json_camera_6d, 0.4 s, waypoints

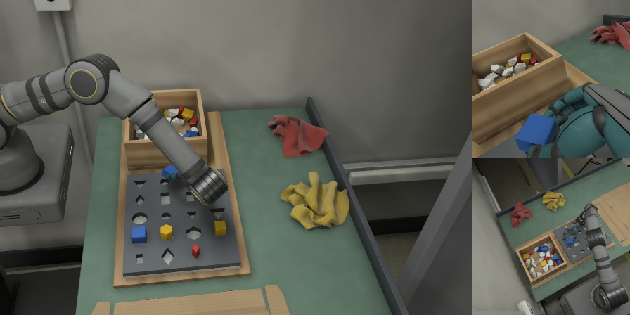R -147 38 1152, -77 13 62, 56 -32 77, 35, tips 12 15 104, 18 62 105, 4 62 105. Base. Camera 897, 5 -74 -67
{"arm": {"position": [-0.147, 0.038, 1.152], "rotation": [-0.298, -0.938, -0.176, 0.557, -0.321, 0.766], "gripper": 0.035, "thumb": [0.012, 0.015, 0.104], "index": [0.018, 0.062, 0.105], "middle": [0.004, 0.062, 0.105]}, "base": [0.000, 0.000, 0.000]}

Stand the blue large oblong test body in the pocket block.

{"arm": {"position": [-0.155, 0.026, 1.150], "rotation": [-0.093, -0.995, 0.033, 0.463, -0.014, 0.886], "gripper": 0.020, "thumb": [0.013, 0.023, 0.103], "index": [0.018, 0.056, 0.104], "middle": [0.004, 0.059, 0.105]}, "base": [0.000, 0.000, 0.000]}
